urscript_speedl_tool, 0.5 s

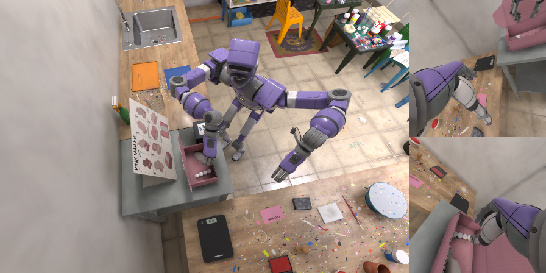R -5 916 338, -20 97 -14, 3 -14 -99, 32, tips 15 23 125, 21 71 125, 4 70 125, -12 71 121. L 342 897 278, 0 100 0, 69 0 73, 96, tips 15 12 123, 21 -106 124, 4 -106 125, -13 -107 122. Base. Camera 1065, -3 89 45, 100 3 0

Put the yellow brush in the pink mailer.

speedl(in_tool([0.003, -0.004, -0.009, 0.01, -0.01, 0.05]), a=5) # right
rq_move(162) # right
set_thumb([0.000, -0.008, 0.001]) # right
set_index([-0.001, 0.009, 0.003]) # right
set_middle([0.000, -0.008, -0.005]) # right
set_ring([0.000, -0.004, -0.001]) # right
speedl(in_tool([0.000, 0.000, 0.000, 0.00, 0.00, 0.00]), a=5) # left
rq_move(0) # left
set_thumb([0.000, 0.000, 0.000]) # left
set_index([0.000, 0.000, 0.000]) # left
set_middle([0.000, 0.000, 0.000]) # left
set_ring([0.000, 0.000, 0.000]) # left
set_base([0.000, 0.000, 0.000])
